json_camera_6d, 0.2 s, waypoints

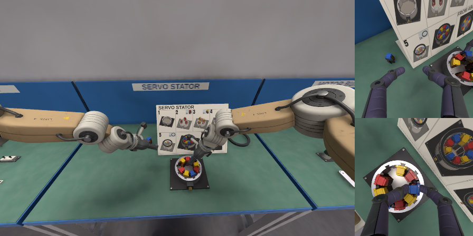R 81 208 608, -25 62 74, 61 -49 62, 17, tips 0 -16 145, 0 17 146. L -130 130 594, 31 26 91, 88 29 -38, 38, tips 0 27 146, 0 -27 147. Base. Head -1 37. Camera 612, 0 -80 -60
{"right": {"position": [0.081, 0.208, 0.608], "rotation": [-0.749, -0.610, 0.258, 0.612, -0.489, 0.621], "gripper": 0.017, "thumb": [0.000, -0.016, 0.145], "index": [0.000, 0.017, 0.146]}, "left": {"position": [-0.130, 0.130, 0.594], "rotation": [0.365, -0.921, 0.134, 0.877, 0.292, -0.383], "gripper": 0.038, "thumb": [0.000, 0.027, 0.146], "index": [0.000, -0.027, 0.147]}, "base": [0.000, 0.000, 0.000], "head": [-0.023, 0.640]}

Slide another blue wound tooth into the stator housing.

{"right": {"position": [0.081, 0.212, 0.611], "rotation": [-0.750, -0.610, 0.257, 0.612, -0.491, 0.620], "gripper": 0.002, "thumb": [0.000, 0.014, 0.128], "index": [0.000, -0.028, 0.116]}, "left": {"position": [-0.130, 0.130, 0.594], "rotation": [0.365, -0.921, 0.134, 0.877, 0.292, -0.382], "gripper": 0.038, "thumb": [0.000, 0.027, 0.146], "index": [0.000, -0.027, 0.147]}, "base": [0.000, 0.000, 0.000], "head": [-0.023, 0.640]}
